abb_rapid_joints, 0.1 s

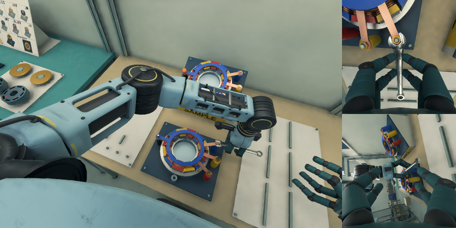R joints 12 104 -66 117 -150 -46 26, 365 -288 1065, 53 80 -26, -14 -22 -97, 69, tips 19 -43 131, 19 43 131, -19 42 131, -19 -42 131. L joints 73 -4 -96 72 75 -81 -98, 418 -99 967, 0 1 -100, 100 5 0, 9, tips 18 12 131, 19 -13 131, -19 -11 131, -19 13 131. Torso joints 841. Base. Camera 120 25 1528, 51 21 -83, 38 -93 0
T_ROB_R: MoveAbsJ [12.4,104.2,-66.3,116.8,-149.9,-46.3,26.2], vmax, fine, tool0;
T_ROB_R: g_MoveTo 69.2;
T_ROB_R: Set_thumb [18.6,-42.9,130.7];
T_ROB_R: Set_index [18.6,42.5,130.9];
T_ROB_R: Set_middle [-18.6,42.5,131.1];
T_ROB_R: Set_ring [-18.6,-42.4,130.9];
T_ROB_L: MoveAbsJ [72.9,-4.2,-96.2,72.3,74.7,-80.6,-98.2], vmax, fine, tool0;
T_ROB_L: g_MoveTo 9.2;
T_ROB_L: Set_thumb [18.4,12.3,131.0];
T_ROB_L: Set_index [18.6,-13.1,131.0];
T_ROB_L: Set_middle [-18.6,-10.7,130.6];
T_ROB_L: Set_ring [-18.6,13.3,131.2];
Set_torso [840.9];
Set_base [0.0,0.0,0.0];

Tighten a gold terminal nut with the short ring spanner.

T_ROB_R: MoveAbsJ [12.3,104.1,-66.3,116.7,-149.9,-46.4,26.2], vmax, fine, tool0;
T_ROB_R: g_MoveTo 69.5;
T_ROB_R: Set_thumb [18.6,-42.6,130.7];
T_ROB_R: Set_ring [-18.6,-42.8,130.9];
T_ROB_L: MoveAbsJ [72.7,-4.6,-95.8,71.2,74.6,-80.8,-94.9], vmax, fine, tool0;
T_ROB_L: g_MoveTo 0.0;
T_ROB_L: Set_thumb [18.8,-1.3,125.5];
T_ROB_L: Set_index [18.6,11.3,118.3];
T_ROB_L: Set_middle [-18.6,8.3,121.4];
T_ROB_L: Set_ring [-18.6,-10.9,119.1];
Set_base [0.0,0.1,0.0];
